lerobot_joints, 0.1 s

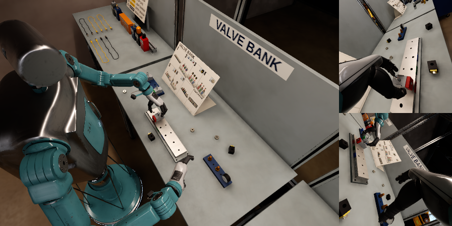R joints 5 39 1 111 76 -52 -56, 480 -260 173, 50 18 -84, 45 78 44, 96, tips 15 -12 123, 21 106 124, 4 106 125. L joints 21 32 -28 113 42 -74 7, 432 150 98, -9 -9 -99, -84 55 3, 52, tips 15 -15 124, 24 -84 126, 6 -80 125. Torso joints 410. Base. Camera 328 -525 977, 16 59 -79, 97 -26 0
{"right_j1.pos": 5.5, "right_j2.pos": 38.8, "right_j3.pos": 0.9, "right_j4.pos": 111.3, "right_j5.pos": 75.9, "right_j6.pos": -51.8, "right_j7.pos": -55.7, "right_grip.pos": 100, "right_thumb_x.pos": 15.1, "right_thumb_y.pos": -12.0, "right_thumb_z.pos": 123.1, "right_index_x.pos": 21.2, "right_index_y.pos": 105.7, "right_index_z.pos": 124.2, "right_middle_x.pos": 4.1, "right_middle_y.pos": 106.3, "right_middle_z.pos": 125.3, "left_j1.pos": 21.4, "left_j2.pos": 31.8, "left_j3.pos": -28.3, "left_j4.pos": 112.9, "left_j5.pos": 41.9, "left_j6.pos": -74.5, "left_j7.pos": 7.3, "left_grip.pos": 54, "left_thumb_x.pos": 15.1, "left_thumb_y.pos": -15.1, "left_thumb_z.pos": 124.2, "left_index_x.pos": 23.5, "left_index_y.pos": -83.9, "left_index_z.pos": 125.5, "left_middle_x.pos": 6.4, "left_middle_y.pos": -80.5, "left_middle_z.pos": 125.1, "t1.pos": 409.6, "forward.pos": 0.0, "left.pos": 0.0, "turn_left.pos": 0.0}

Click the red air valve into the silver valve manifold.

{"right_j1.pos": 5.5, "right_j2.pos": 38.8, "right_j3.pos": 0.9, "right_j4.pos": 111.3, "right_j5.pos": 75.9, "right_j6.pos": -51.8, "right_j7.pos": -55.7, "right_grip.pos": 100, "right_thumb_x.pos": 15.0, "right_thumb_y.pos": -12.0, "right_thumb_z.pos": 123.1, "right_index_x.pos": 21.2, "right_index_y.pos": 105.6, "right_index_z.pos": 124.3, "right_middle_x.pos": 4.0, "right_middle_y.pos": 106.3, "right_middle_z.pos": 125.3, "left_j1.pos": 23.4, "left_j2.pos": 32.8, "left_j3.pos": -31.8, "left_j4.pos": 113.8, "left_j5.pos": 40.4, "left_j6.pos": -74.8, "left_j7.pos": 1.8, "left_grip.pos": 54, "left_thumb_x.pos": 15.1, "left_thumb_y.pos": -14.1, "left_thumb_z.pos": 124.2, "left_index_x.pos": 23.5, "left_index_y.pos": -81.9, "left_index_z.pos": 125.5, "left_middle_x.pos": 6.4, "left_middle_y.pos": -79.5, "left_middle_z.pos": 125.1, "t1.pos": 409.6, "forward.pos": 0.0, "left.pos": -0.1, "turn_left.pos": 0.0}
